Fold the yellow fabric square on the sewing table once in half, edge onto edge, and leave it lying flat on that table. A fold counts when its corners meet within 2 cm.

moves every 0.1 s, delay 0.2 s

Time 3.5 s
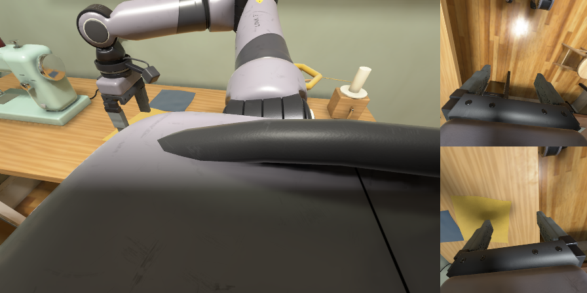C545 R446578351501600500483500401094e517517363 L401554251500600500483500401094e423515185

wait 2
R500501503500501500500
R501502507500503501500
R502503510500505501500e505506501
R503505513499506501500e507506501
R504507516499507501500e508512502
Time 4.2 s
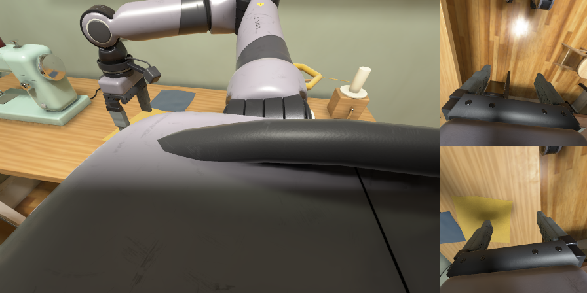C545 R447579353500600500480500402094e518519363 L401554251500600500483500401094e423515185

R504510518499508502500e508515502
R503512518499508501500e507519503
R502514516499508501500e504522503
R502518515499508501500e503521502
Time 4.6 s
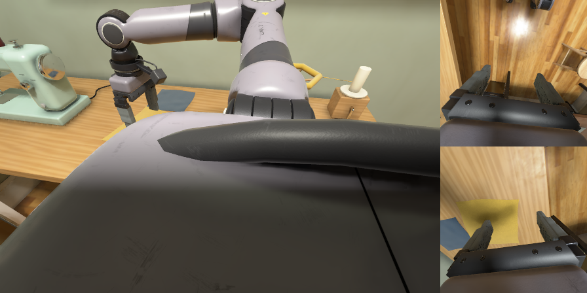C545 R448582360497600498469497405094e521523364 L401554251500600500483500401094e423514185

R499520512498508500500e499521501
R496521509498506500500e494522501
R494522506499505499500e493526502
R490520503499504499500e489523501
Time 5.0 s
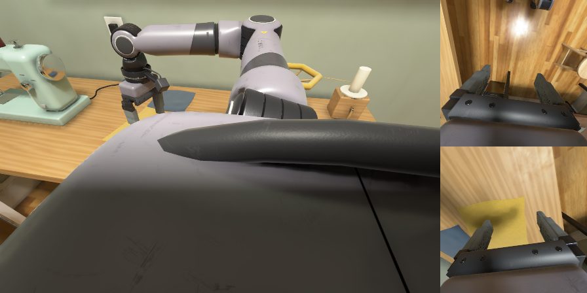C545 R448590366497600496458495409094e522532365 L401554251500600500483500401094e423514185

R486518500500502499500e485516501
R485516499501501499500e483514500
R485513498e484514499
R485511497502500499500e482509499
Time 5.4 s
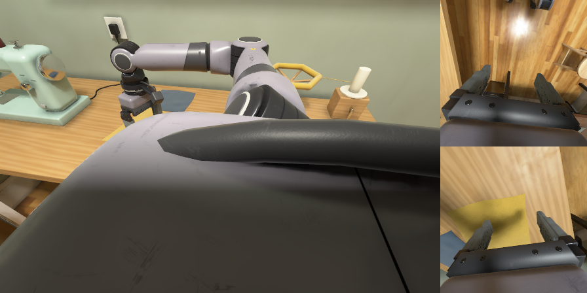C545 R443599367498600495454495411094e517542365 L401554251500600500483500401094e423514185

R485508497503499499500e482505499
R486505498503499499500e484506498
R488504498503499499500e485505498
R490502498502499499500e488500499
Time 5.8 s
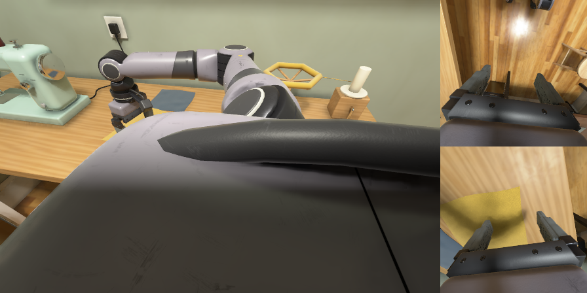C545 R437603366500600498454498411094e510547364 L401554251500600500483500401094e423515185

R493501499502499500500
R496500500
hold
hold
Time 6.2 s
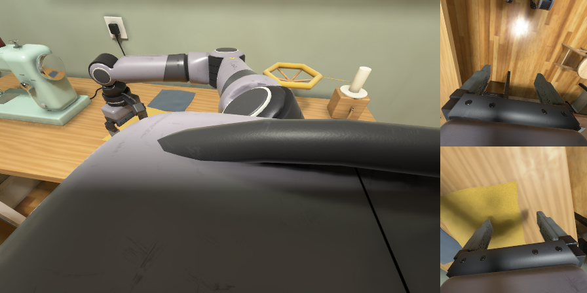C545 R433604365501600501455502410094e505548364 L401554251500600500483500401094e423515185

hold
R500507500499500500460
R499515501498500501460
R499520501497500502460
R499520501497501502470
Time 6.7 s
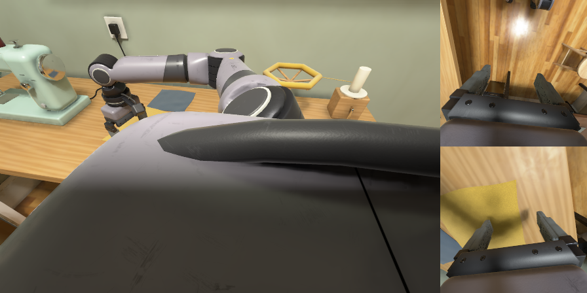C545 R432605365501600501455501410094e504548364 L401554251500600500483500401094e423515185

R499518501497501501500
R499516501498500501500
R499513501499500501500
R500512500
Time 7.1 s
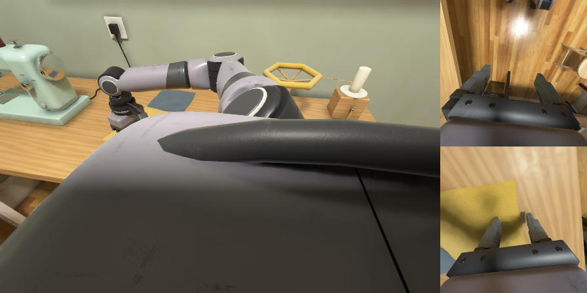C545 R432614366499600496455496411052e504550363 L401554251500600500483500401094e423515185

R500510500
R500508500
R501506500
hold
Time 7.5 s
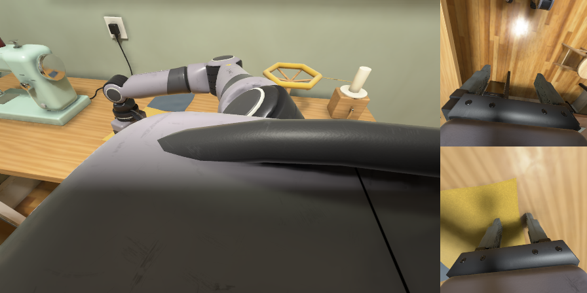C545 R432619366498600495455495411052e504552363 L401554251500600500483500401094e423515185

hold
R500506493
R499506485499501500500
R497505473498502500500
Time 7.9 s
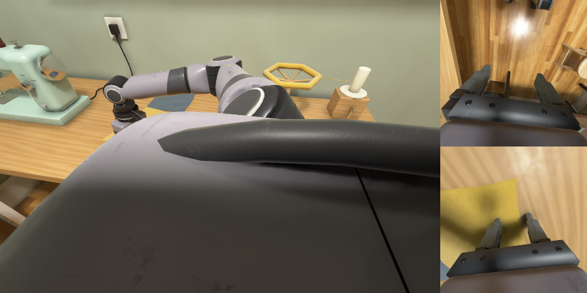C545 R432619366498600496455496411052e504552363 L401554251500600500483500401094e423515185

R496505467498503500500
R497505471
R498505478499502500500
R499505487502501498500
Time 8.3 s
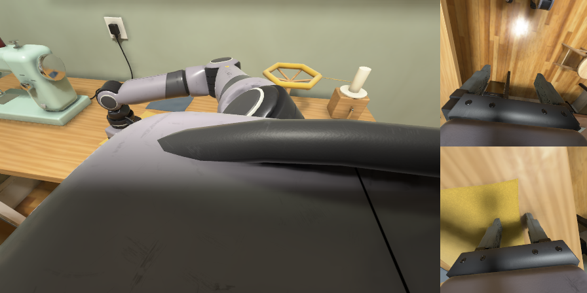C545 R430619357497600497452496412052e503553363 L401554251500600500483500401094e423515185

R500506494505500496500
hold
hold
hold
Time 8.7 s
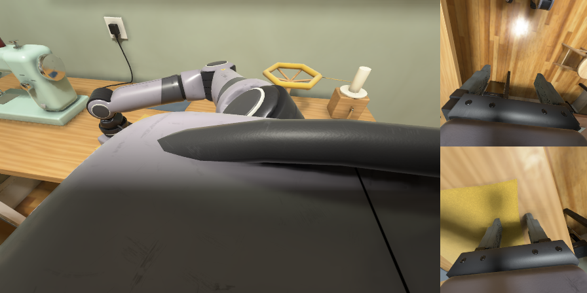C545 R430620352501600502451502413052e500555362 L401554251500600500483500401094e423515185

R503505503500500500500
R506505507500500500493
R506505508
hold
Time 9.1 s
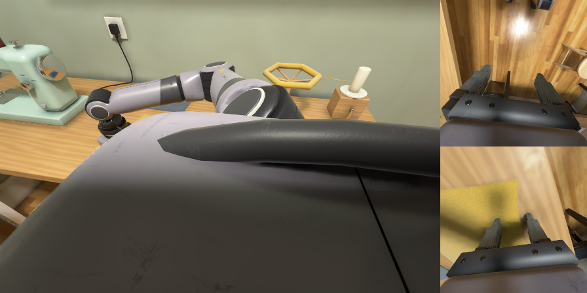C545 R430620352501600502451502413052e500555362 L401554251500600500483500401094e423515185

hold
R501505500500500499493
hold
R501505500499500500493
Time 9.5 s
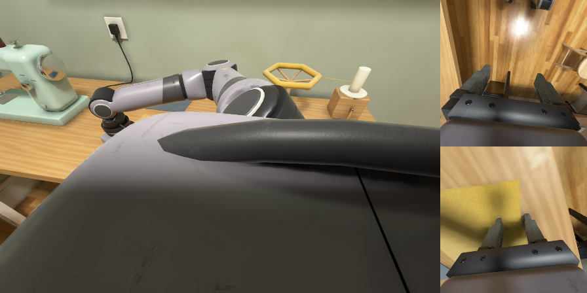C545 R431620354501600503450503413045e501554362 L401554251500600500483500401094e423515185

hold
R501505500500500500494
hold
R502505501498500500500
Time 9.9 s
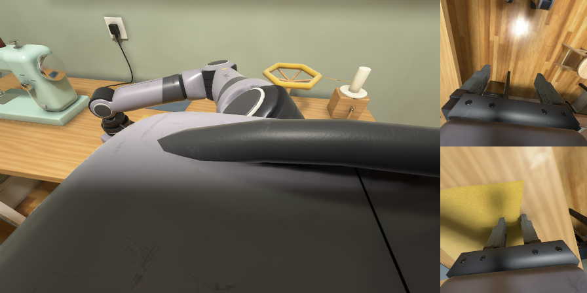C545 R431620354501600502450503413032e501554362 L401554251500600500483500401094e423515185

R502505500492500504500
R502504500486500507500
R502504500484500509500
R502504500483500509500
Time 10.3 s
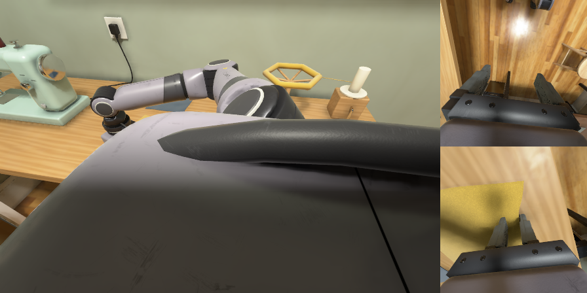C545 R431619354498600498450497413028e503553363 L401554251500600500483500401094e423515185

R502505500483499509500
R502504501485500508500
R502501502494500502500
R502502502
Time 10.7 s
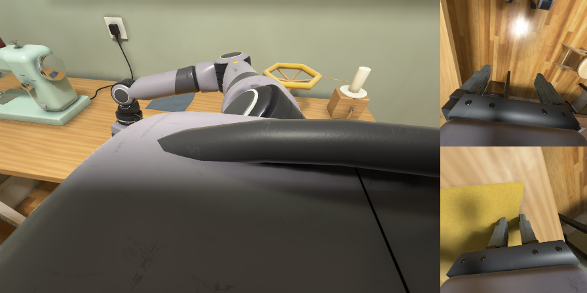C545 R431618354485595474453470417027e510550364 L401554251500600500483500401094e423515185

R501502501501500500500
hold
hold
R500500500
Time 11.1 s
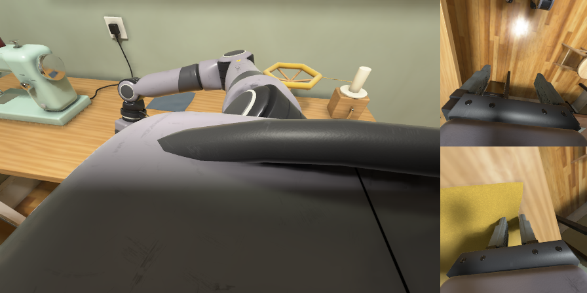C545 R432617355483594470454465419027e511549364 L401554251500600500483500401094e423515185

hold
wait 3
R502497504505500498500
R504494507509500495500
R505492508511500493500
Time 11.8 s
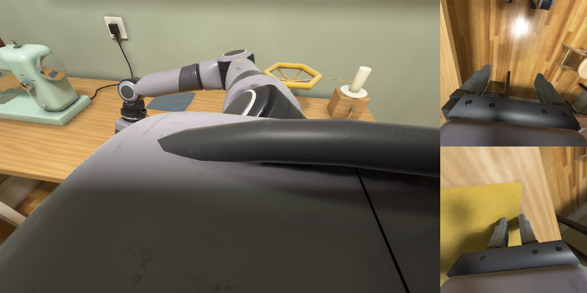C545 R432617355483594471453466418026e511549364 L401554251500600500483500401094e423514185

R505493508511500493500
R504497507510500494500
R503502505508500496500
R502507503504500498500
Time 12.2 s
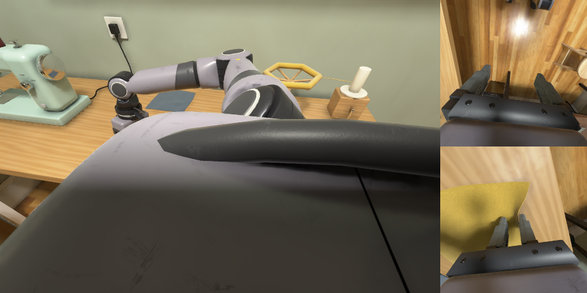C545 R434614359492599487451485414026e510549364 L401554251500600500483500401094e423514185

R501510502501500499500
R500508500
hold
R500500500
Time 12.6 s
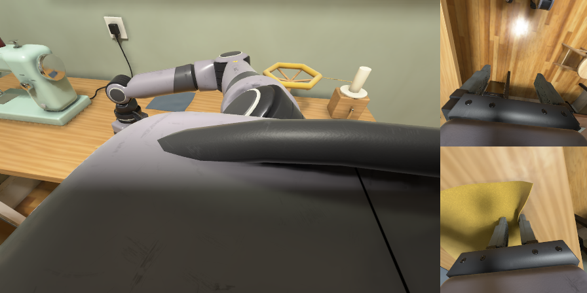C545 R435617360495600492451491413026e509550364 L401554251500600500483500401094e423515185

R500500500500500500493
hold
hold
R500500500500500500493
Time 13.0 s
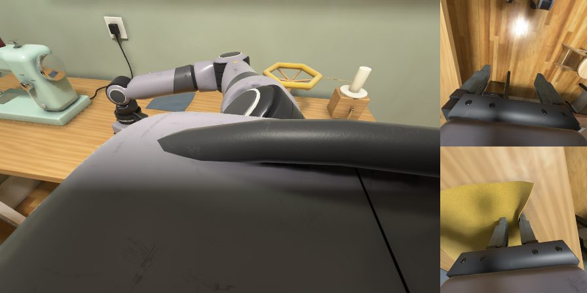C545 R435617360495600492451491413026e508550364 L401554251500600500483500401094e423515185

hold
R500500500500500500495
hold
R500500500500500500497
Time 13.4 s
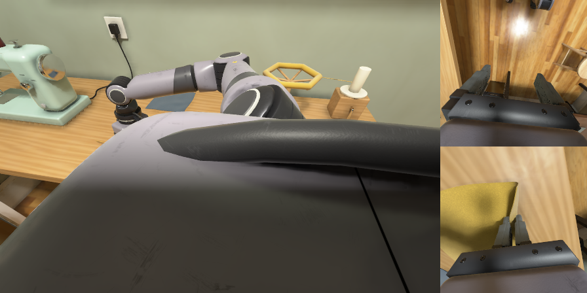C545 R435617360495600492451491413005e508550364 L401554251500600500483500401094e423515185

hold
hold
hold
hold
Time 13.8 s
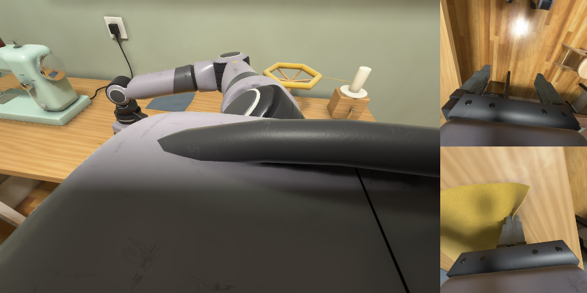C545 R435617359495600492451491413002e508550364 L401554251500600500483500401094e423515185

R500500500500500500504
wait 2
R501499502498498501500
R502496504494496503500
R504493508489495506500
R506491513486496507500
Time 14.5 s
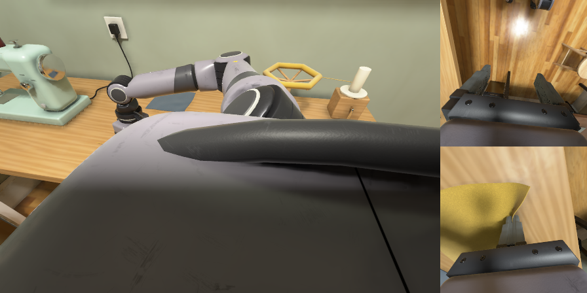C545 R435617360494599489453488413002e509550364 L401554251500600500483500401094e423515185

R509489520484498508500
R512487526484499508500
R515486531487500507500
R518488534491501505500
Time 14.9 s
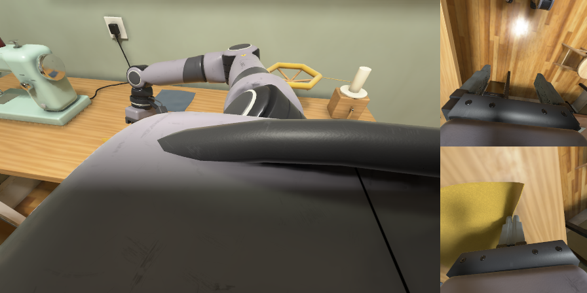C545 R438613367485594468459465416002e514546365 L401554251500600500483500401094e423515185

R519492536
R520497537499502500500
R518502532
R513504523500501500500
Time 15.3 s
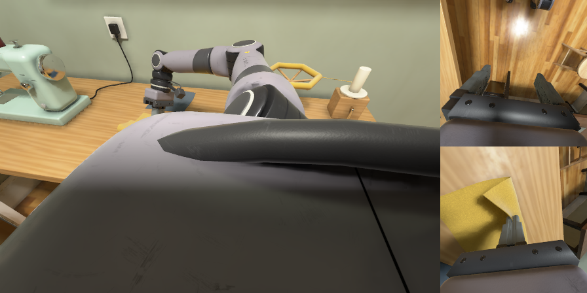C545 R446608383478588458461453421002e516544365 L401554251500600500483500401094e423515185

R507503513500501500500
hold
R500501501
hold
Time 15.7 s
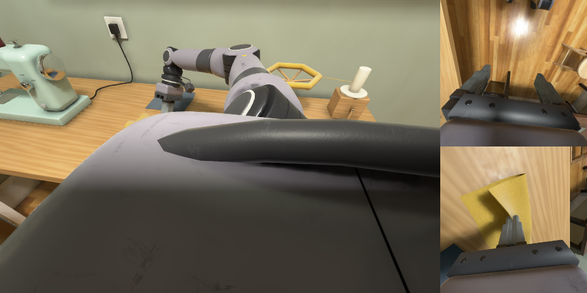C545 R451609391478588458459453422002e514546365 L401554251500600500483500401094e423515185

hold
hold
hold
hold
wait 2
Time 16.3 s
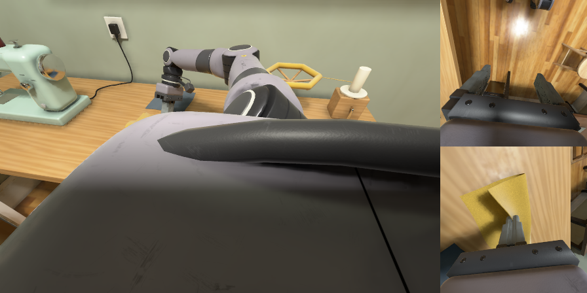C545 R451609391478588458459453422002e514547365 L401554251500600500483500401094e423515185

R501500508501497500500
R503501516502494499500
R504504521503494499500
R505506522504496498500
R505507518503498498500
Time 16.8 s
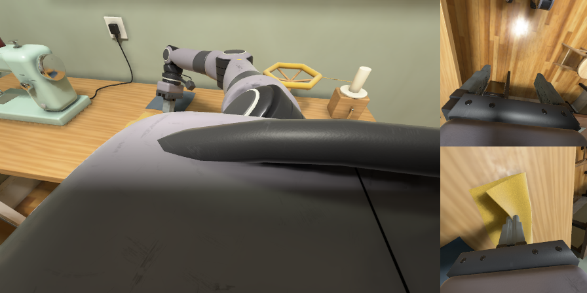C545 R452610396481589459463454419002e510549364 L401554251500600500483500401094e423515185

R504506511503499499500
R503504506502500499500
hold
hold
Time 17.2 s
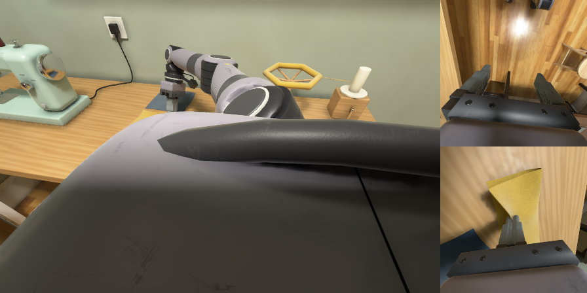C545 R454612403484591462465459416002e500551362 L401554251500600500483500401094e423515185

hold
hold
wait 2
R501502500501500500500
R501505501502500499500
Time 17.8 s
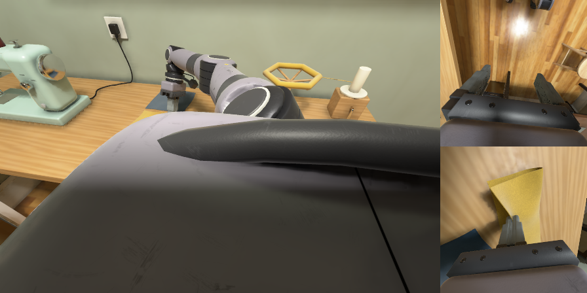C545 R454612403484591462464459416002e499551362 L401554251500600500483500401094e423515185

R502507502503500499500
R502508502504500499500
R502507501503500499500
R501505501502500499500
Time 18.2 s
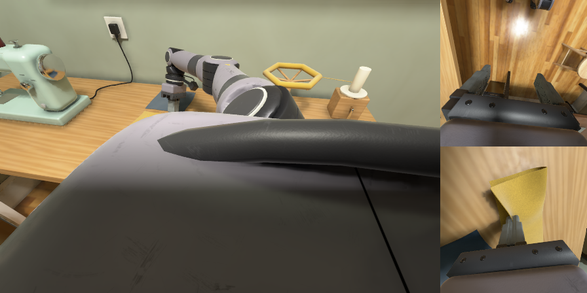C545 R455615404485593466464463415002e501552363 L401554251500600500483500401094e423515185

hold
hold
R501500500
hold
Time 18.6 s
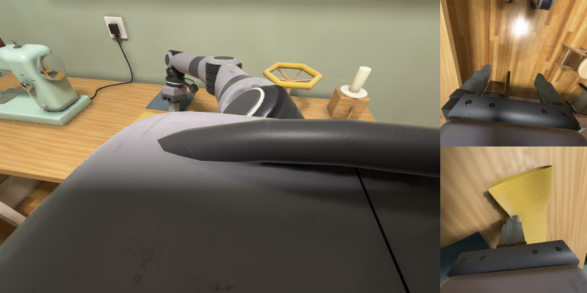C545 R455616404486594468463465414002e503552363 L401554251500600500483500401094e423515185

hold
R502500498501500499500
R503500495502501499500
R502500495
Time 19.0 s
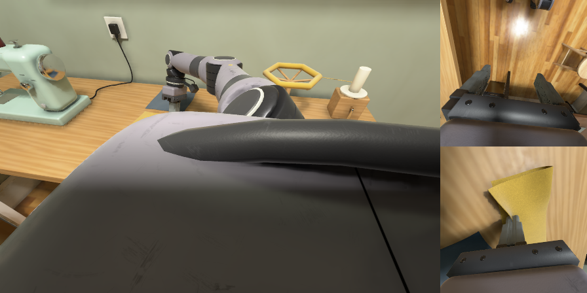C545 R456616404486594468463465414002e503552363 L401554251500600500483500401094e423515185

hold
hold
hold
hold
R500500500500500500523
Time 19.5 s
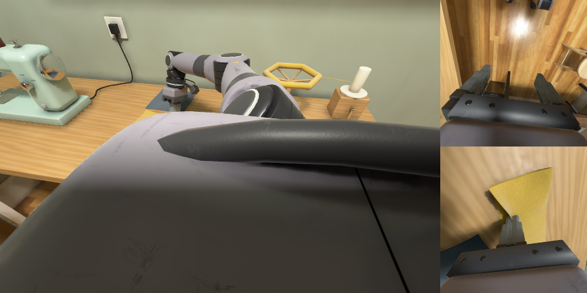C545 R456616402487594470462467413002e508551364 L401554251500600500483500401094e423515185

hold
hold
hold
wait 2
R501498501
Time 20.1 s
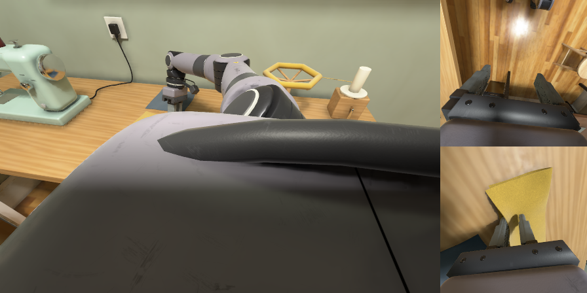C545 R456617402487594470462467413025e508551364 L401554251500600500483500401094e423515185

R503494505
R503487508
R502476506
R501468502501500499521
